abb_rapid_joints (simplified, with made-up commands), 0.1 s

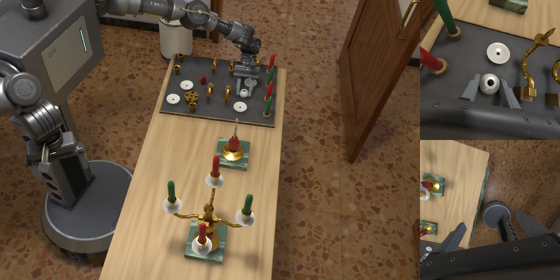R joints 153 53 -125 134 -80 37 -152, 360 -359 1240, 0 0 -100, -72 -70 0, 110. L joints 68 41 -118 25 -33 64 30, 592 496 847, 17 -59 -79, -96 -28 0, 42. Torso joints 826. Base. Camera 951 -783 2200, -23 57 -79, 91 41 4
T_ROB_R: MoveAbsJ [152.5,53.2,-124.8,133.5,-80.4,37.3,-151.9], v10, fine, tool0;
T_ROB_R: g_MoveTo 110.0;
T_ROB_L: MoveAbsJ [68.1,40.5,-118.0,24.8,-32.6,63.8,30.2], v10, fine, tool0;
T_ROB_L: g_MoveTo 42.0;
Set_torso [826.1];
Set_base [0.0,0.0,0.0];

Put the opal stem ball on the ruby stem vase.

T_ROB_L: g_MoveTo 28.3;
